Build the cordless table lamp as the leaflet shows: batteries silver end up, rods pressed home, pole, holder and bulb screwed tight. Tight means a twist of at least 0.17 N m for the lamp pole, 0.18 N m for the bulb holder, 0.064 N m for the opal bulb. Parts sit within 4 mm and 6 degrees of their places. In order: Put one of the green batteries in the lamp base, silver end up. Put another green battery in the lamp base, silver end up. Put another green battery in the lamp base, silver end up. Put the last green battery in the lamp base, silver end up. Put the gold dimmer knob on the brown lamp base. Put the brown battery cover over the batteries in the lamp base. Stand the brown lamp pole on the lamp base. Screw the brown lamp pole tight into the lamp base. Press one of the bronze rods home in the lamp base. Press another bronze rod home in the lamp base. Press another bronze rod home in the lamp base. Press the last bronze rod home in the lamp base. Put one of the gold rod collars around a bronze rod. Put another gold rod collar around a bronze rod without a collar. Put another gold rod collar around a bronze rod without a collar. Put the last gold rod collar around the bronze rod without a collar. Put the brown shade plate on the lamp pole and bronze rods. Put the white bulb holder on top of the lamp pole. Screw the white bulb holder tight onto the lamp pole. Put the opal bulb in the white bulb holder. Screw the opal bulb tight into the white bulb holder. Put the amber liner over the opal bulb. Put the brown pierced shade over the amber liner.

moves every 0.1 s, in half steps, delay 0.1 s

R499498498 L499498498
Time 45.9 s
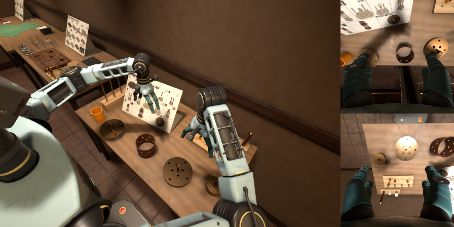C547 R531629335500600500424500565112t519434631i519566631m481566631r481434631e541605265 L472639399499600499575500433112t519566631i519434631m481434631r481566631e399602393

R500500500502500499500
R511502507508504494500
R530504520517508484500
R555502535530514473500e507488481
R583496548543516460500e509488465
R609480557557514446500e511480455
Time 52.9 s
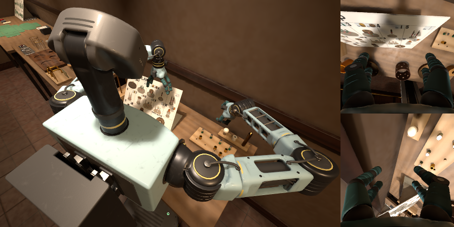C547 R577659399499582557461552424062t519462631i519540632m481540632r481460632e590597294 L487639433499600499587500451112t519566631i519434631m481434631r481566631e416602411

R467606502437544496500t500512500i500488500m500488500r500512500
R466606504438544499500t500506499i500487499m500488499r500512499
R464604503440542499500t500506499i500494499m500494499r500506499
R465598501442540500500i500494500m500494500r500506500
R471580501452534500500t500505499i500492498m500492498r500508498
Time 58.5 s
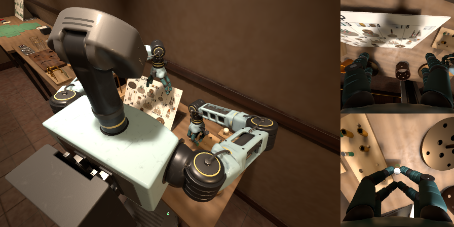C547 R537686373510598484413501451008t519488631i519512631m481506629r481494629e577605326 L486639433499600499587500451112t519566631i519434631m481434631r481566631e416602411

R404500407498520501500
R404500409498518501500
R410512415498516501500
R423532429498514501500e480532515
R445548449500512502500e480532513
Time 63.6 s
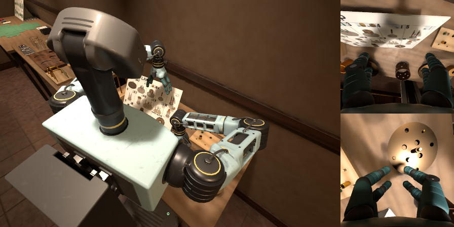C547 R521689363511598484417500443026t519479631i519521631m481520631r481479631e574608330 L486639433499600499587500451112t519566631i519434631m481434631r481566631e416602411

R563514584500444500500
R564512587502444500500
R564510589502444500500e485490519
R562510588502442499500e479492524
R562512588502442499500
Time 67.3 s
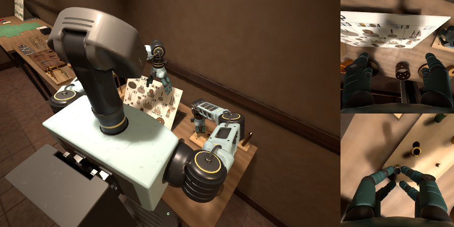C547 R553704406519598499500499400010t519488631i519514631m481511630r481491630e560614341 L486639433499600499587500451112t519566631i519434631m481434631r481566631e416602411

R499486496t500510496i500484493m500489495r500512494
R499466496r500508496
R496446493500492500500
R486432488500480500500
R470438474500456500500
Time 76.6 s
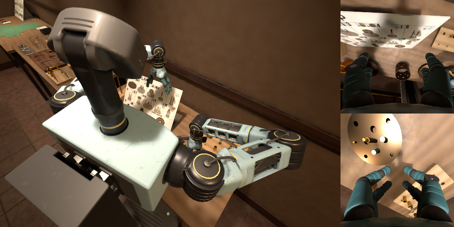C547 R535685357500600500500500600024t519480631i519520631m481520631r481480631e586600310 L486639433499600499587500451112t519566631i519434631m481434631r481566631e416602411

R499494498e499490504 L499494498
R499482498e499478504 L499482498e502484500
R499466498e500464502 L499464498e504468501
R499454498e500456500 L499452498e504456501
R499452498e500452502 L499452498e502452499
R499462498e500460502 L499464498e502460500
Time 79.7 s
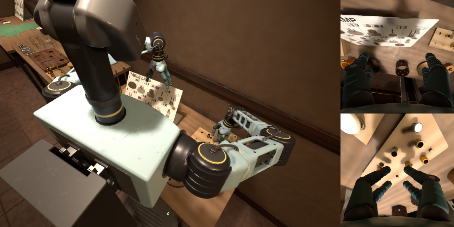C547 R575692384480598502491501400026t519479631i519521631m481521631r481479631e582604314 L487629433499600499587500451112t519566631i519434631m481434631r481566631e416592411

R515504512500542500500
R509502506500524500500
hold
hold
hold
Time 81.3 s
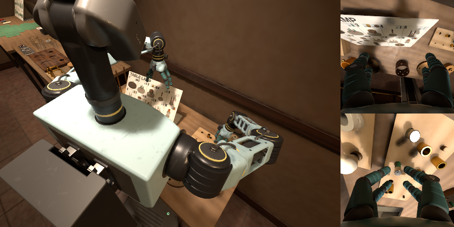C547 R579701387480598507466500406026t519479631i519521631m481521631r481479631e578609317 L486629433499600499587500451112t519566631i519434631m481434631r481566631e416592411

Rt500504500i500495500m500495500r500506500
Rt500504500i500495500m500495500r500506500
Rt500504500i500495500m500495500r500506500
Rt500504500i500495500m500495500
Rt500505500i500496500
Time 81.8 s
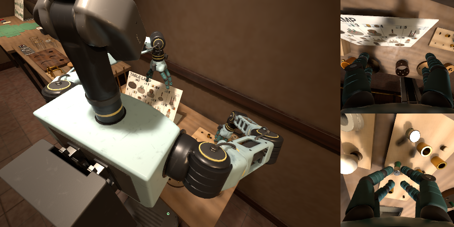C547 R579701387480598507466500406012t519486631i519514631m481513631r481488631e578609317 L486629433499600499587500451112t519566631i519434631m481434631r481566631e416592411

Rt500502499i500495498m500496499r500505498
Rt500505497i500489495m500492496r500510495
Rt500508496i500484492m500488494r500513493
R499494498i500486493r500510495
R499476498t500509497i500486494r500509496
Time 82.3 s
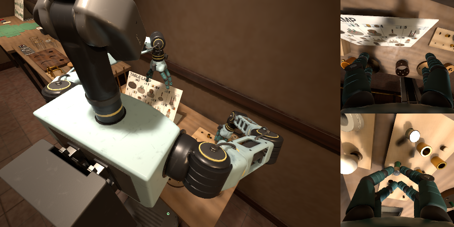C547 R579701387480598507466500406009t519487630i519512631m481507629r481495629e578609317 L486629433499600499587500451112t519566631i519434631m481434631r481566631e416592411

R498450500m500491496
R496414499
R491388496500498500500
R469388484500492500500
R443406471500484502500
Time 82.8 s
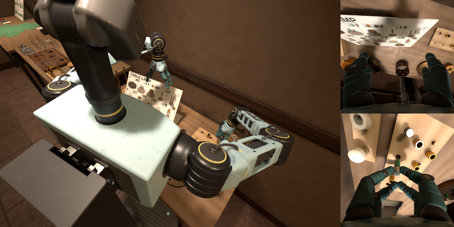C547 R579687386481598508466501406009t519487631i519512631m481507629r481495629e584600312 L486629433499600499587500451112t519566631i519434631m481434631r481566631e416592411

R414442455498474501500
R397472445498466501500
R380494436498460501500
R375502433498460501500
R371502432500460502500e500500502
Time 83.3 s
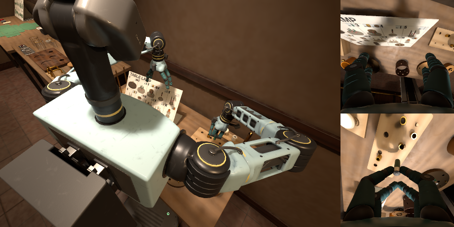C547 R562677378480598504484501401009t519487631i519512631m481507629r481495629e587596306 L486629433499600499587500451112t519566631i519434631m481434631r481566631e416592411

R371502432500460502500e498500508
R370500434500460502500e493504521
R372500434498462501500e489510528
R374498435498460501500e484510539
R379498434498460501500
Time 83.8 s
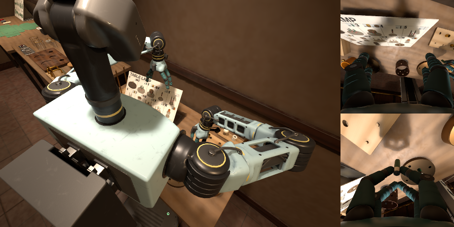C547 R532678363480598497516500401009t519487631i519512631m481507629r481495629e586597309 L486629433499600499587500451112t519566631i519434631m481434631r481566631e416592411

R387498426500462502500
R398502416500464502500
R413508405500464502500
R426520401498466501500
R449548419498474501500
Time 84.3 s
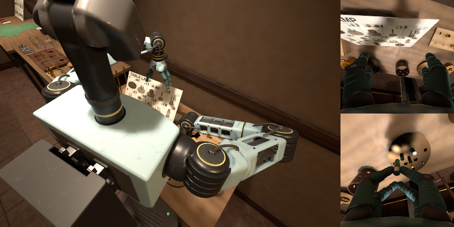C547 R510679346482598492542500409009t519487631i519512631m481507629r481495629e582601315 L486629433499600499587500451112t519566631i519434631m481434631r481566631e416592411

R467574442e481542512
R483582469
R492572483
R498546493502500500500
R501524496
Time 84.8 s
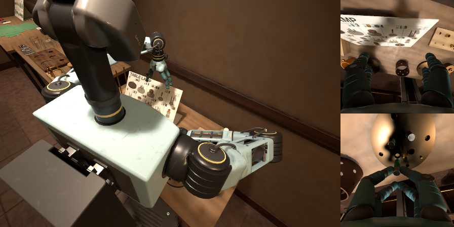C547 R504692337482598489550499414009t519487631i519512631m481507629r481495629e579609317 L486629433499600499587500451112t519566631i519434631m481434631r481566631e416592411

R500508498
hold
hold
hold
R500500498502500499500
R502502499504500499500
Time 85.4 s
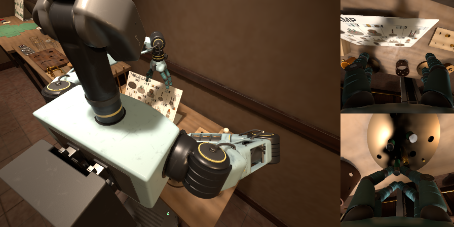C547 R504695337482598490550500414009t519487631i519512631m481507629r481495629e578610317 L486629433499600499587500451112t519566631i519434631m481434631r481566631e416592411

R503504497506500500500
R503508497
R500510498
R500512498
R500514500
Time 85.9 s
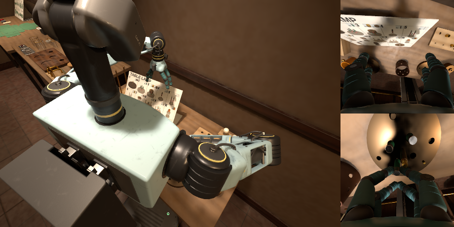C547 R504697337482598492550502414009t519487631i519512631m481507629r481495629e579611316 L486629433499600499587500451112t519566631i519434631m481434631r481566631e416592411

R500514500
R499514498
R500514498
R500514498
R500512498
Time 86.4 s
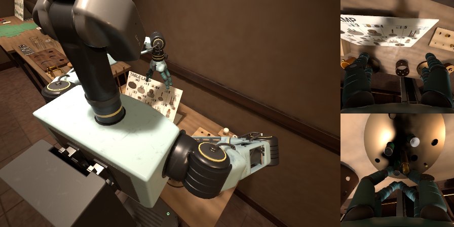C547 R505700337482598492550502414009t519487631i519512631m481507629r481495629e578612316 L486629433499600499587500451112t519566631i519434631m481434631r481566631e416592411

R499512498
R500512498
hold
R499498498
hold
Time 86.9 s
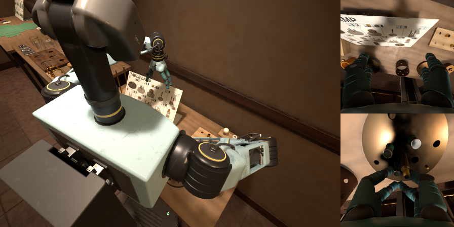C547 R505701337482598493550503414008t519487630i519512631m481507629r481495629e578613316 L486629432499600499587500451112t519566631i519434631m481434631r481566631e416592411

hold
hold
hold
hold
Rt500506498i500492497m500494498r500505498
R500500500t500501500i500499500m500499500r500501500
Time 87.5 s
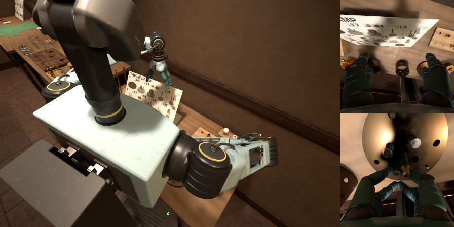C547 R505701337482598492550502414009t519487631i519512631m481507629r481495629e578613316 L486629433499600499587500451112t519566631i519434631m481434631r481566631e416592411

Rt500498500i500502500m500502500r500498500
Rt500496500i500503500m500504500r500496500
Rt500492500i500507500m500509500r500489500
Rt500493500i500507500m500510501r500488501
Rt500497500m500508501r500490501
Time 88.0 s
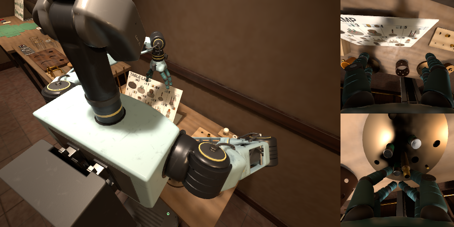C547 R505701337482598492550502414017t519482631i519516631m481512629r481490629e578613316 L486629433499600499587500451112t519566631i519434631m481434631r481566631e416592411

Rm500505501r500494501
R499490498m500503501r500496501
R499470498
R500440498
R502406500m500501500
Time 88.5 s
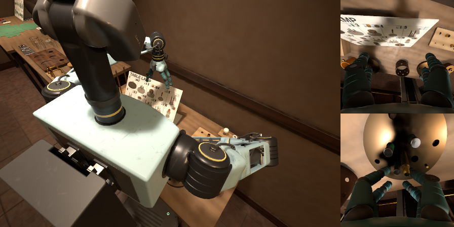C547 R505700337482598492550502414026t519479631i519521631m481520631r481480631e578613316 L486629433499600499587500451112t519566631i519434631m481434631r481566631e416592411

R507382504
R520372509500502500500
R538388514500514500500e536430464
R555426520498544500500
R569466528498572500500
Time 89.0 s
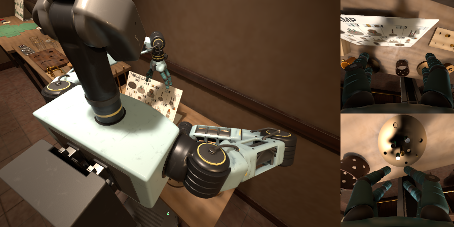C547 R509675339482598494546503411026t519479631i519521631m481521631r481479631e586599309 L486629433499600499587500451112t519566631i519434631m481434631r481566631e416592411

R588496537498592501500
R600514544500598502500
R608522546500598500500
R610526545500598500500
R612528545498598500500e506492454
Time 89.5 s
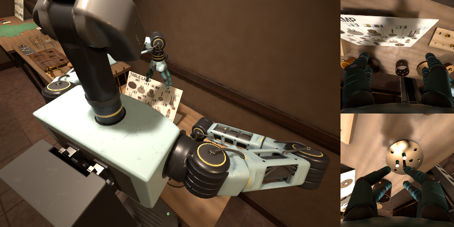C547 R526675347480598505487502401026t519479631i519521631m481521631r481479631e589597294 L486629432499600499587500451112t519566631i519434631m481434631r481566631e416592411

R614530548500598500500
R615530550500598498500
R613530550500598498500
R611530549500598500500
R609532549502598500500
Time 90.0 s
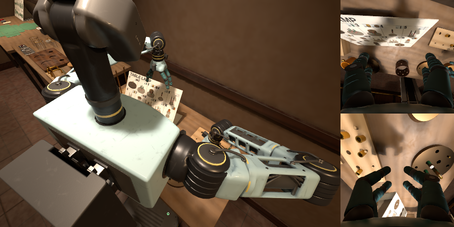C547 R553682359489598517420501441026t519479631i519521631m481521631r481479631e590597286 L486629433499600499587500451112t519566631i519434631m481434631r481566631e416592411

R609530551502598499500e497508526
R610528553502598499500e496512532
R612526555502598499500e494516540
R610526555502598499500e491518551
R606526552502596499500e488522557
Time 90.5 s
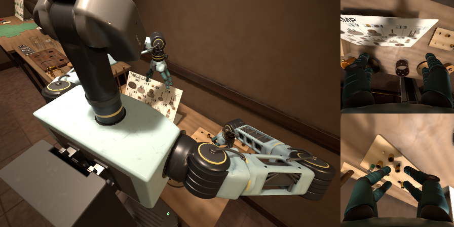C547 R579688370502598520400500510026t519479631i519521631m481521631r481479631e589600293 L487629432499600499587500451112t519566631i519434631m481434631r481566631e416592411

R597524548502588499500
R577518536502572499500
R555512527500552498500
R531506516500530498500
R513502507500514498500
